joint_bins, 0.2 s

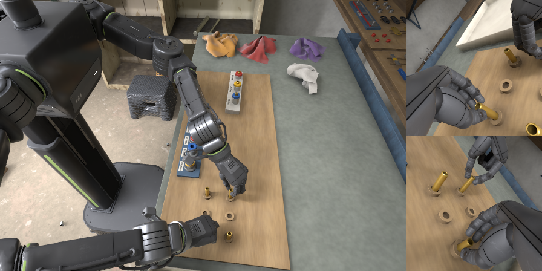R joints 97 74 -122 99 102 -23 -20, 520 -339 907, 8 6 -100, 83 56 10, 17, tips 13 25 104, 20 54 105, 5 54 106, -9 34 56, -18 33 50. L joints 77 -14 -92 51 53 -47 40, 588 -220 929, 8 -6 -100, -80 60 -10, 6, tips 13 -29 105, 20 -49 105, 5 -47 106, -8 -34 56, -18 -33 50. Torso joints 743. Base. Camera 554 -509 1539, -9 61 -79, 99 12 -2

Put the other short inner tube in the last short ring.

128 128 128 128 127 128 129 54 128 128 128 128 128 128 128 128 128 128 128 128 128 128 128 135 149 130 167 122 112 146 0 129 121 126 128 131 127 128 131 126 128 128 126 128 128 127 128 128 128 128
